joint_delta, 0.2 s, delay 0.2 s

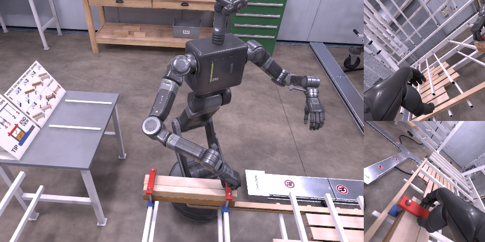R joints 43 41 -53 86 76 -57 -32, 493 -173 185, -1 0 -100, 49 87 0, 22, tips 15 26 124, 24 63 126, 6 64 125, -10 43 56, -22 42 51. L joints 0 48 12 123 63 -63 -7, 432 313 349, 31 -14 -94, -84 41 -34, 60, tips 15 -9 124, 21 -84 125, 4 -84 125, -12 -85 122, -27 -87 109. Torso joints 391. Base. Camera 1085 -716 1261, -68 33 -66, 42 91 2

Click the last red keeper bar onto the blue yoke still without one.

R501502501503501497502488t500499500i500501500m500501500r500500501l501499500 B500500500
